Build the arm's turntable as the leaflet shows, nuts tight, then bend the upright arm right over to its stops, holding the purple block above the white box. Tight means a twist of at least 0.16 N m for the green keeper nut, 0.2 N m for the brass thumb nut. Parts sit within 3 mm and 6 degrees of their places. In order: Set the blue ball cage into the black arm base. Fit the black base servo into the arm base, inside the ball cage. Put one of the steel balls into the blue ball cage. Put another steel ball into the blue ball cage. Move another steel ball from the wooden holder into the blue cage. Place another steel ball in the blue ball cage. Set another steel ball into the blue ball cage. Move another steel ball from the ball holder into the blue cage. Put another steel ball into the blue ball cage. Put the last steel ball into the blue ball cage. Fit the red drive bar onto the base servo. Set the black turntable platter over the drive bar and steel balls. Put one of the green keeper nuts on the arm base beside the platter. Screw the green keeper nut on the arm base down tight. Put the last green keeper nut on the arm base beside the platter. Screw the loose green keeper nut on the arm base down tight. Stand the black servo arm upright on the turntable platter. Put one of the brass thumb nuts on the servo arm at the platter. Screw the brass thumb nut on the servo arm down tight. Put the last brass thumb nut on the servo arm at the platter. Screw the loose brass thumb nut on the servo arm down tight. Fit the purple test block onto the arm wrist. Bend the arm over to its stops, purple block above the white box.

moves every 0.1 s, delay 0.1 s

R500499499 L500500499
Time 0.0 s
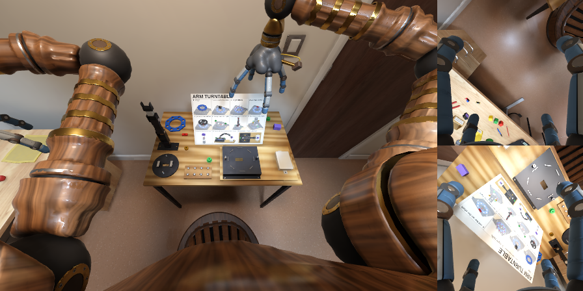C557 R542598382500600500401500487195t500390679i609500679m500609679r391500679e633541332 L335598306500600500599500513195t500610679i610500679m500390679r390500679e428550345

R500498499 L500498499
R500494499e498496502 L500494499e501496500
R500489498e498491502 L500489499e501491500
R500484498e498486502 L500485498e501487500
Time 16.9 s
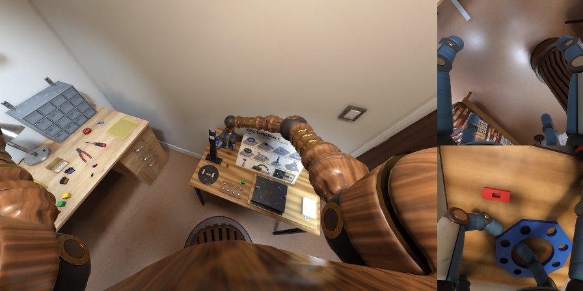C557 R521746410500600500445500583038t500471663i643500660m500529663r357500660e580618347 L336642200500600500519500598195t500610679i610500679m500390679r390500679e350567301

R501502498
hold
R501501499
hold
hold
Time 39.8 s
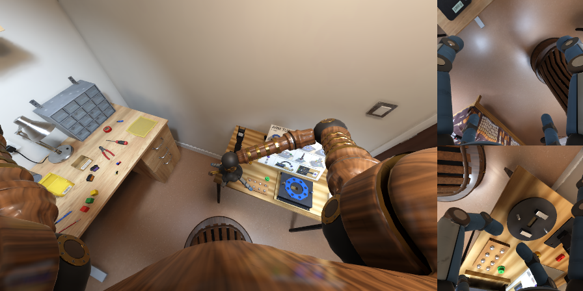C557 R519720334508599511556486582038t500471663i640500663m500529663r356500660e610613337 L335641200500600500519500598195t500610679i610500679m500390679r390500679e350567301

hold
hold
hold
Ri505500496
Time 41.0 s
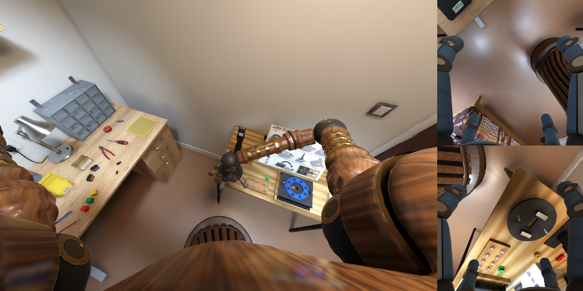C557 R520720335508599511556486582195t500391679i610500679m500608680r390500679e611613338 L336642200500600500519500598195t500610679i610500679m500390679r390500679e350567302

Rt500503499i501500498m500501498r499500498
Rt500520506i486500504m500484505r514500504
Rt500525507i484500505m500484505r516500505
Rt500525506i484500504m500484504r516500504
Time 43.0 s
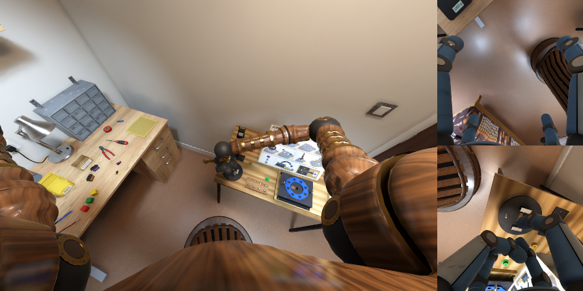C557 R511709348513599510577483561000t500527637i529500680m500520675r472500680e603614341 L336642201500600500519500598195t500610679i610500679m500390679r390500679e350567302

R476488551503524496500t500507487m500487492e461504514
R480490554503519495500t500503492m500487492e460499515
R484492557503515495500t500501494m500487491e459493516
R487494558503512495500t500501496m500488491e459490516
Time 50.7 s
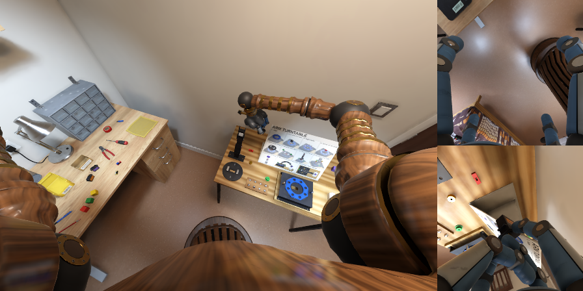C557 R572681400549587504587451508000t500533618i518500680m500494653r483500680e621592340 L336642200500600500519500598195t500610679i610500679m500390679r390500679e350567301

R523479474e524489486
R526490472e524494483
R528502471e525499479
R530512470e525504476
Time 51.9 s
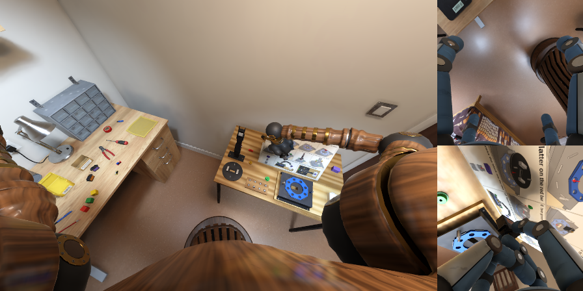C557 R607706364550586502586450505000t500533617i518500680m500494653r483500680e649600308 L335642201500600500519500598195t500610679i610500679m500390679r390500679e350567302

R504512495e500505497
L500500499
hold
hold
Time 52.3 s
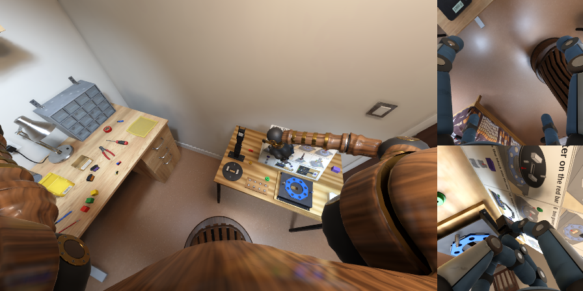C557 R608709363550586502586450505000t500533618i518500680m500494653r483500680e649601307 L335642200500600500519500598195t500610679i610500679m500390679r390500679e350567302

hold
B500499493
B501498480
B502496466
B503494454
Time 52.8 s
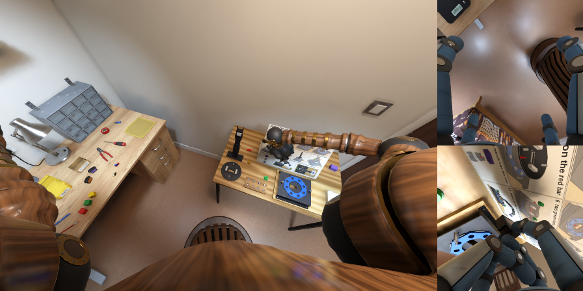C557 R608708364550586502586450505000t500533617i518500680m500494653r483500680e651601306 L336642201500600501519499598195t500610679i610500679m500390679r390500679e352567305

R502501500501500501500 B504492444
B504491435
B504491430
R501499498 B504491427
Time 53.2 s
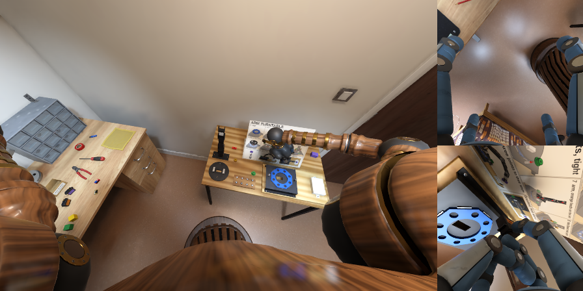C557 R608709363550587503587450504000t500533618i518500680m500494653r483500680e649601307 L336642201500600500519499598195t500610679i610500679m500390679r390500679e350567302

B504491428
B504491431
B503492437
B503493446
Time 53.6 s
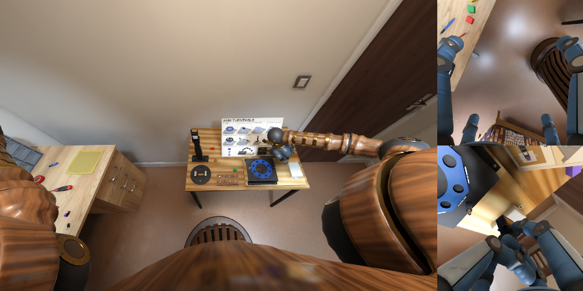C557 R608709363550587503587450504000t500533617i518500680m500494653r483500680e651601303 L335642200500600500519500598195t500610679i610500679m500390679r390500679e352567305

B503494458
B502496471
B501498485
hold
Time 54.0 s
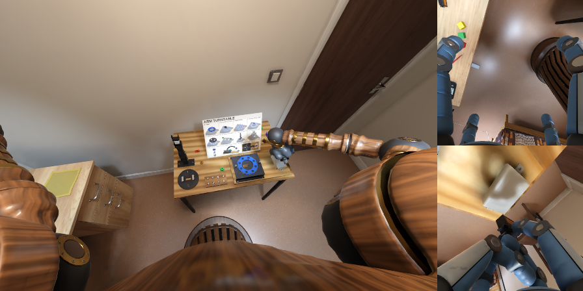C557 R608709363549587503587451504000t500533617i518500680m500494653r483500680e649601306 L335641200500600500519500598195t500610679i610500679m500390679r390500679e350567302

hold
hold
hold
hold
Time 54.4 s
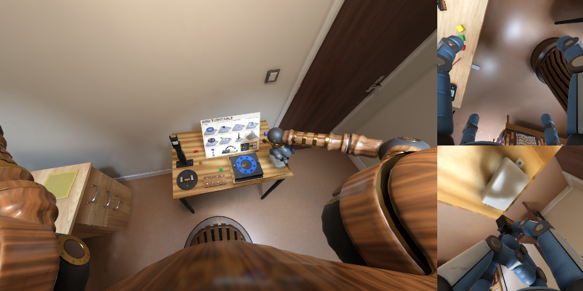C557 R608709363550587503587450504000t500533617i518500680m500494653r483500680e649601307 L335642200500600500519500598195t500610679i610500679m500390679r390500679e350567302

R500500499499499500500
R497499499497494502500
R493499499493488504500
R487499498488480507500
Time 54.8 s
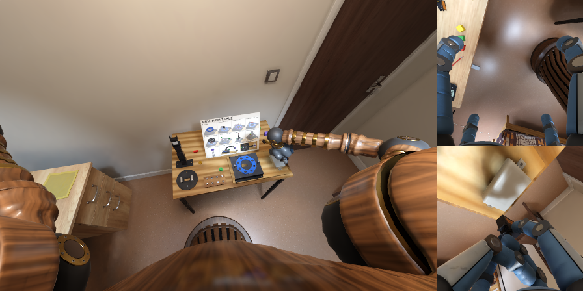C557 R607709363548588503587452512000t500533617i518500680m500494653r483500680e649600307 L335642200500600500519500598195t500610679i610500679m500390679r390500679e350567302

R482499499485472509500e500480512
R480498499484466511500e500475513
R477498499484463512500e500477511
R477498499485462513500e500479509
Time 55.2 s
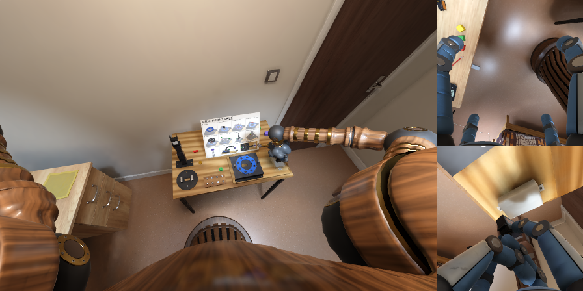C557 R598709363535594501576471558000t500533617i518500680m500494653r483500680e649590312 L335642200500600500519500598195t500610679i610500679m500390679r390500679e350567302

R477499498486461514500e500481508
R477499499489460514500e500483506
R477499499491460514500e500485505
R478498499493461514500e500487504
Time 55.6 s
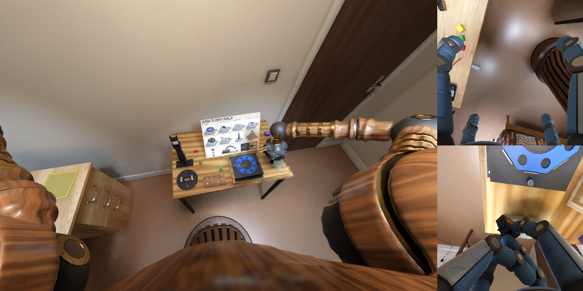C557 R587709363517599498532497595000t500533617i518500680m500494653r483500680e649583316 L335642200500600500519500598195t500610679i610500679m500390679r390500679e350567302

R479499499494462515500e500490503
R479499499496462515500
R479499499498463514500
R480500499500464514500
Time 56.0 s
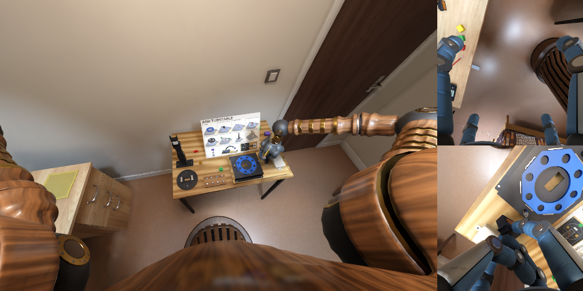C557 R577709362498600494473505596000t500533617i518500680m500494653r483500680e649580317 L335642200500600500519500598195t500610679i610500679m500390679r390500679e350567302

R480500499502465514500e500501500
R481501499503465514500
R481501499505465514500
R480502499506466515500
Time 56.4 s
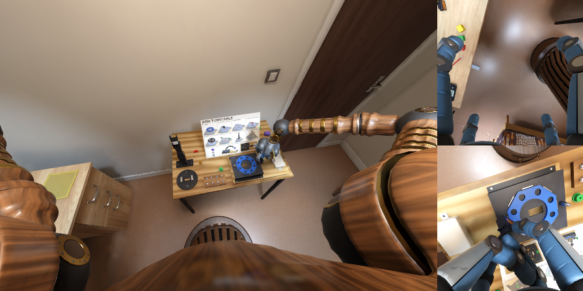C557 R567709362481598491428492569000t500533617i518500680m500494653r483500680e649581316 L335642200500600500519500598195t500610679i610500679m500390679r390500679e350567302

R481503499507467515500e501515494
R482504499509468514500
R481505498510469514500
R481507499511469514500
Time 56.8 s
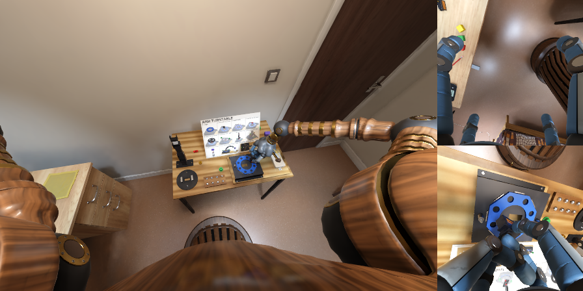C557 R558711362466593489408469524000t500533617i518500680m500494652r483500680e649590313 L335642200500600500519500598195t500610679i610500679m500390679r390500679e350567302

R483510499512471514500e497528491
R486514499511477512500
R490518499508484508500
R495520498504492504500
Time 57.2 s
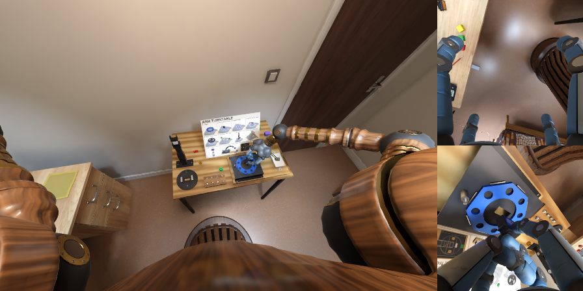C557 R550716362453587487414451482000t500533617i518500680m500494652r483500680e647601309 L335642200500600500519500598195t500610679i610500679m500390679r390500679e350567302

R499516498
R500507499
R500501499
hold
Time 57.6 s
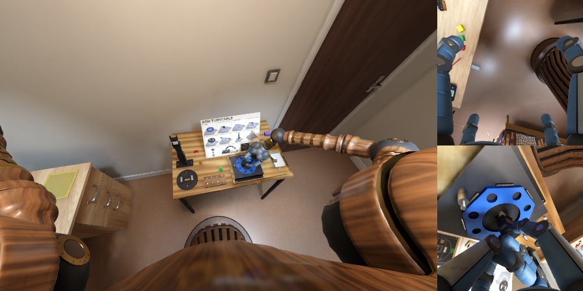C557 R549722361452587487416450477000t500533617i518500680m500494652r483500680e646605308 L335642200500600500519500598195t500610679i610500679m500390679r390500679e350567302

hold
hold
R500502499
R500506499
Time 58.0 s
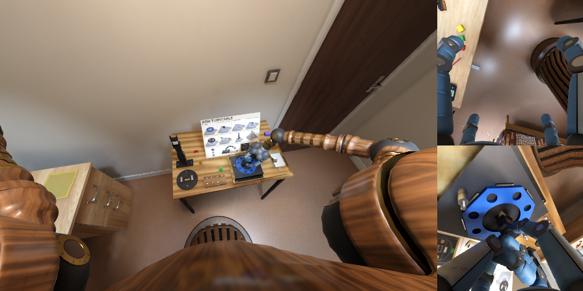C557 R549722362452587487416450478000t500533617i518500680m500494652r483500680e646605308 L335642200500600500519500598195t500610679i610500679m500390679r390500679e350567302

R500507499
R501507500
hold
hold
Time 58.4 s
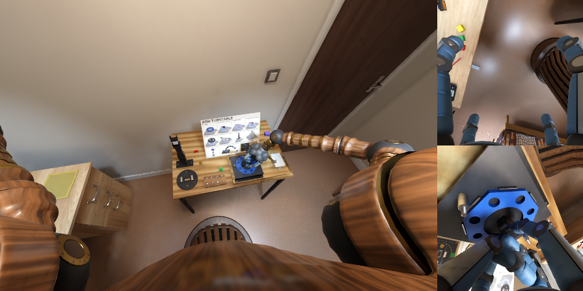C557 R549725362452587487416450478000t500533617i518500680m500494652r483500680e645607308 L335642200500600500519500598195t500610679i610500679m500390679r390500679e350567302

R500499499
hold
R500500499
R501503499e498501502
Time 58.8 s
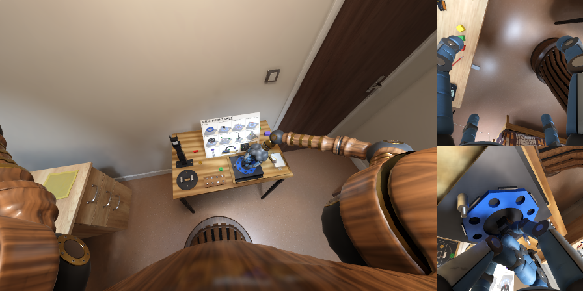C557 R549725362452587487416450478000t500533617i518500680m500494652r483500680e645608308 L335642200500600500519500598195t500610679i610500679m500390679r390500679e350567302

R501507499e497503502
R501508499e496506501
R501508499e497506500
R501504499e498504500
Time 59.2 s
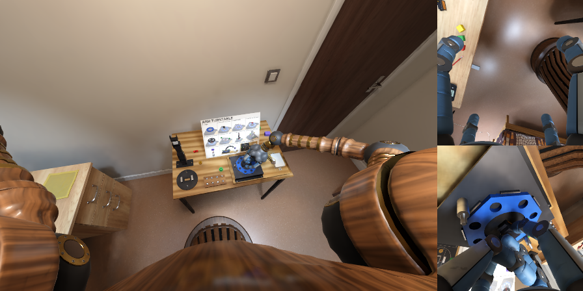C557 R549729362452587487416450478000t500533617i518500680m500494652r483500680e644609309 L335642200500600500519500598195t500610679i610500679m500390679r390500679e350567302

Re499501501
hold
hold
Ri507500500m500491492r493500500
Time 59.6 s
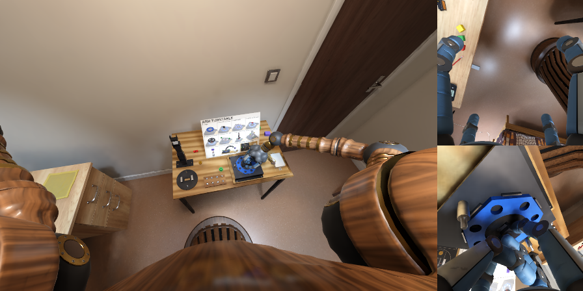C557 R549729362452587487416450478000t500533617i518500680m500494652r483500680e644609309 L335642200500600500519500598195t500610679i610500679m500390679r390500679e350567302

hold
Ri507500500r493500500
R501500499t500501503i507500500r493500500
Rt500501505i504500500r496500500
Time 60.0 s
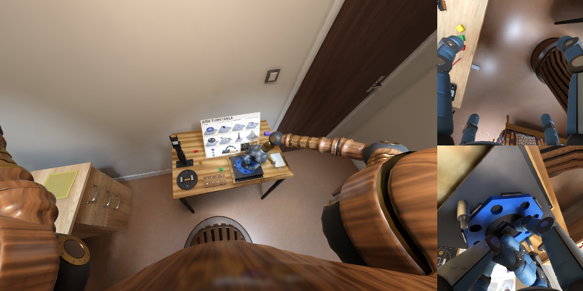C557 R549729362452587487416450478000t500533617i524500680m500493652r476500680e644609309 L335642200500600500519500598195t500610679i610500679m500390679r390500679e350567302

Ri502500499r498500499
Rt500501505r499500499
hold
Rt500501502
hold
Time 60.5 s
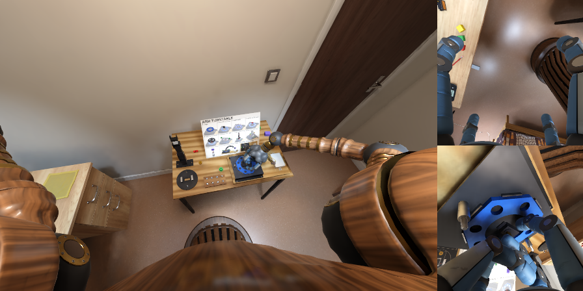C557 R549729362452587487416450478000t500533617i527500679m500493652r473500679e644610309 L335642200500600500519500598195t500610679i610500679m500390679r390500679e350567302

hold
R500494499
R500488499t500501504
R501481499
R501476499t500501505e507484501
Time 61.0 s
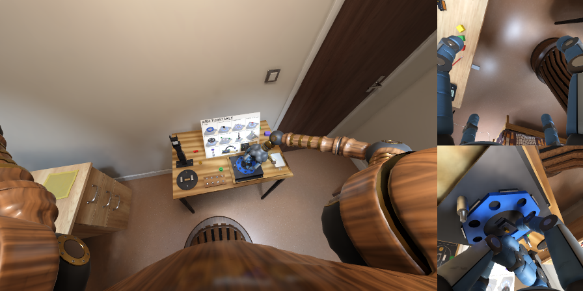C557 R549724361452587487416450478000t500533617i527500679m500493652r473500679e646607308 L335642200500600500519500598195t500610679i610500679m500390679r390500679e350567302

R498469495e508480501
R495466490e510478499
R490470480500500501500t500501502e510481497
R487478473
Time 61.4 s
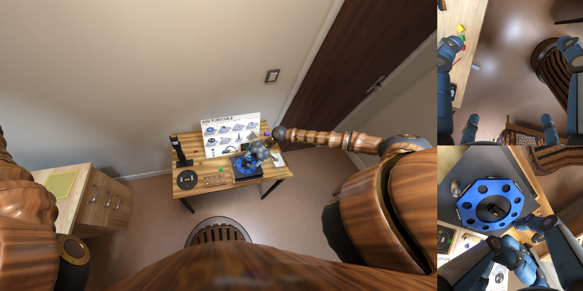C557 R547711357452587488416450478000t500533617i527500679m500493652r473500679e650597308 L335642200500600500519500598195t500610679i610500679m500390679r390500679e350567302

R488485475
R492490481t500501503
R496495489
Rt500501504
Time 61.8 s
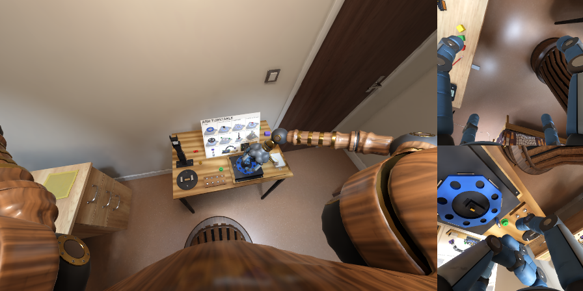C557 R543706349452587488416450478000t500533617i527500679m500493652r473500679e652594306 L335642201500600500519500598195t500610679i610500679m500390679r390500679e350567302

Rt500502505
hold
Rt500501505
Rt500500502m500492493
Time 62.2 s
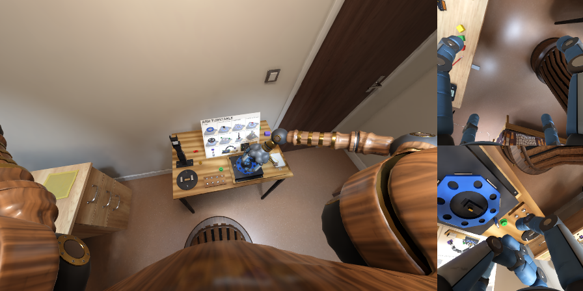C557 R543706349451586487416450478000t500533617i527500679m500494652r473500679e652595306 L335642201500600500519500598195t500610679i610500679m500390679r390500679e350567302

hold
R501500499
Rt500501503m500492493
Rm500492493
R501499499t500502504
Rt500501505
Rt500498513i507500502m500496498r494500502
Rt500477539i532500508m500519518r467500508
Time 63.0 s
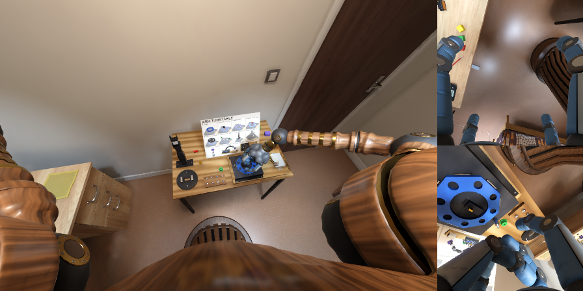C557 R543706349451586487416450478000t500533618i528500679m500494653r472500679e652595306 L335642201500600500519500598195t500610679i610500679m500390679r390500679e350567302

Rt500430565i577500502m500558531r423500502
Rt500377563i596500485m500599524r404500485
Rt500388528i584500471m500583510r416500471
Rt500428498m500561495
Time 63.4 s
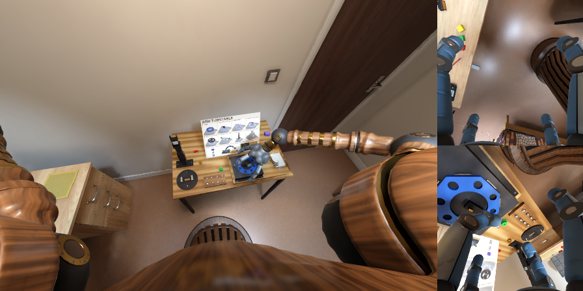C557 R543706349451586487416450478108t500440687i612500679m500568686r388500679e652595306 L335642201500600500519500598195t500610679i610500679m500390679r390500679e350567302

Rt500469493m500528493
Rt500487496i507500494r494500494
hold
R498496498501499499500t500507499m500496499
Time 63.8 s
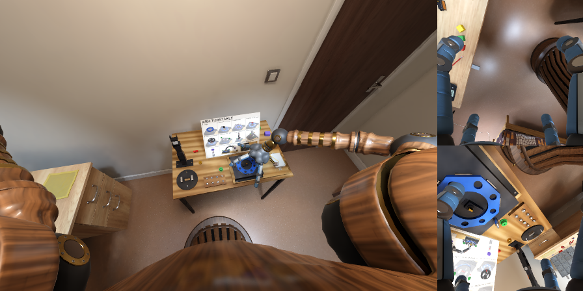C557 R543706349451586487416450478195t500391679i645500658m500609679r356500660e652595306 L335642201500600500519500598195t500610679i610500679m500390679r390500679e350567302

R494489496502497498500t500514500m500489500
R485485493505493495500t500513500m500489500
R474486488509488490500t500508500m500489500
R464490485511484487500t500505500m500489500e465483552
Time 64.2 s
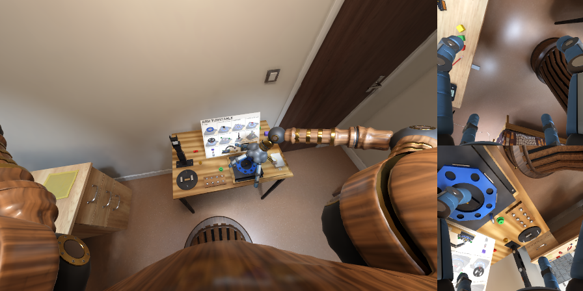C557 R538702347458590489416456469173t500405679i646500658m500597679r359500662e651591310 L335642201500600500519500598195t500610679i610500679m500390679r390500679e350567302

R459495483511481485500t500504500m500489500
R460500483510481486500t500505500m500489500
R465505485508483487500t500507500m500489500
R471513486506485488500t500508500m500489500
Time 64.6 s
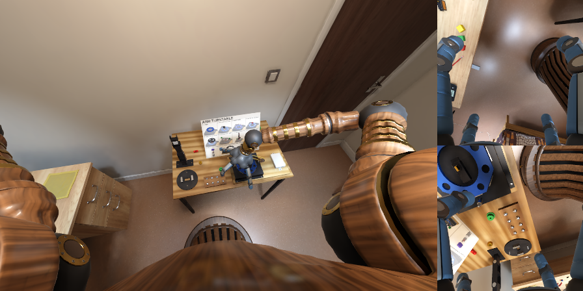C557 R521702340482598495423483438150t500412679i646500658m500582679r359500662e628587337 L336642200500600500519500598195t500610679i610500679m500390679r390500679e351567302

R475522488505487490500t500508500m500489500
R479531490504489491500t500507500m500489500
R483538492502491493500t500507500m500488500
R489542494502494495500t500508500m500488500
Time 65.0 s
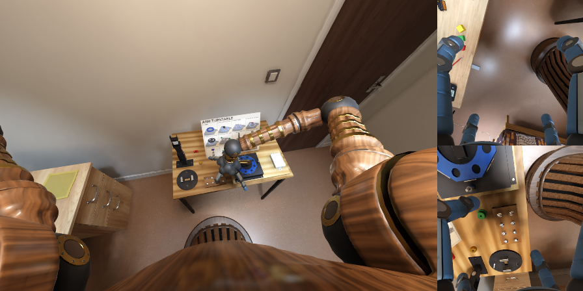C557 R512715336497600499434497425127t500422679i646500658m500569679r359500662e606596348 L336642200500600500519500598195t500610679i610500679m500390679r390500679e351567302

R493544495502496497500t500508500m500488500
R497539496t500508500m500488500e481522499
R499529498500499500500t500511500m500487500e488516498
R501517499t500512500m500487499e495511497
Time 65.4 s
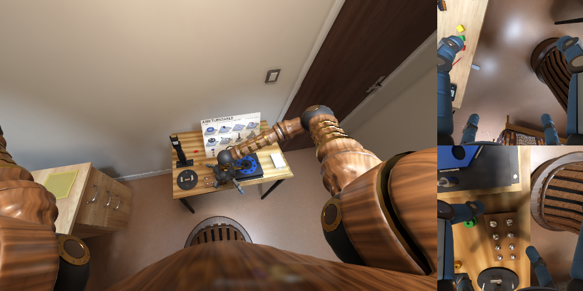C557 R509732335500600499437500423101t500433679i646500658m500554679r359500662e597606347 L336642200500600500519500598195t500610679i610500679m500390679r390500679e351567301

R501507499t500512499m500487493e498504499
Rt500513499m500487488e499501500
R501499499501500500500t500513500m500489486
Rt500512497m500489491
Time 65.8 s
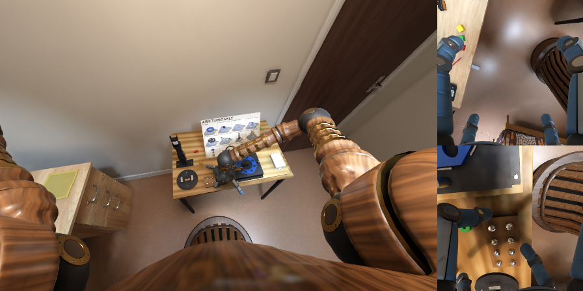C557 R509734335500600500437500423071t500448679i646500658m500538670r359500662e597608347 L336642200500600500519500598195t500610679i610500679m500390679r390500679e350567302

Rt500511491m500489495
Rt500511487m500489498
Rt500511488m500494499
Rt500511493m500495500
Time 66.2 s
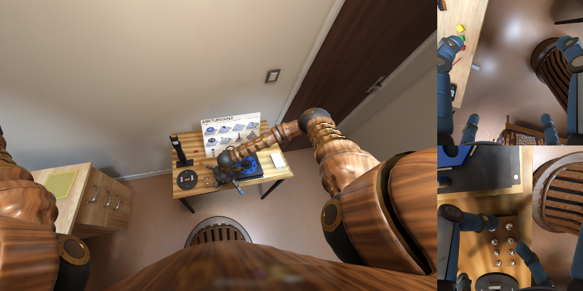C557 R509734334500600500437500423040t500465666i646500658m500525663r359500662e597608347 L336642200500600500519500598195t500610679i610500679m500390679r390500679e350567302

Rt500508497
Rt500505499
Rt500504500
Rt500504500
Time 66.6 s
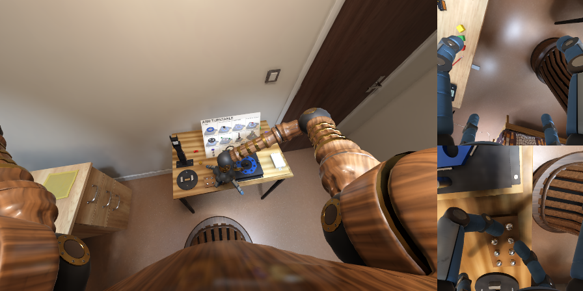C557 R509734334500600500437500423029t500473663i646500658m500522663r359500662e597608347 L336642200500600500519500598195t500610679i610500679m500390679r390500679e350567302

Rt500501500
Rt500502498i498500501m500496497r496500496
Rt500502500i501500500m500499500r495500495
Rt500502499i500500501m500497498r495500496
Rt500504498i496500503m500495497r498500498
R501502500t500501501i500501500m500502501r495500496
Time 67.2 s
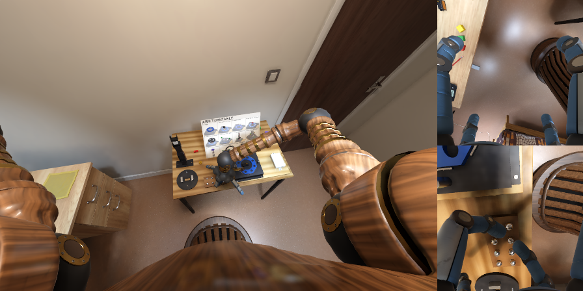C557 R509734334500600500437500423022t500478662i646500657m500519661r359500662e597608347 L336642200500600500519500598195t500610679i610500679m500390679r390500679e350567302

R500512501i502500498r495500496
R500522501i505500496r495500496
R500523500i505500496r497500497
R501518500
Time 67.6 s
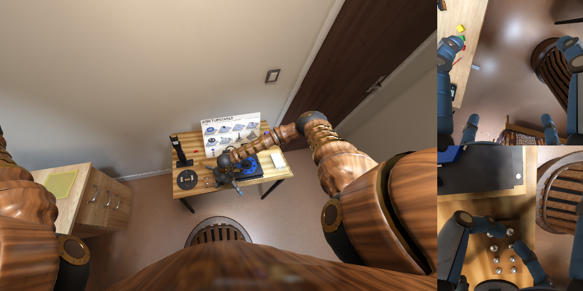C557 R509741335500600500437500422024t500478663i645500659m500522663r355500659e594612346 L336642200500600500519500598195t500610679i610500679m500390679r390500679e350567302

R501509499i501500499r498500498
Rr496500496
Ri502500498
Rt500499501
Rt500503501i502500498m500497501r497500497
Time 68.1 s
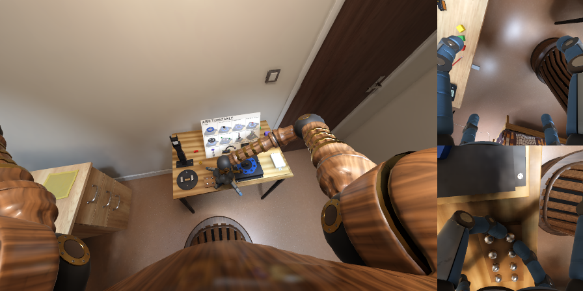C557 R509744335500600500437500422023t500479662i644500659m500521662r357500660e594614345 L336642200500600500519500598195t500610679i610500679m500390679r390500679e350567302

Rt500504501m500496501
Rt500505500m500496500
Rt500505500m500495500
Rt500505500m500495500
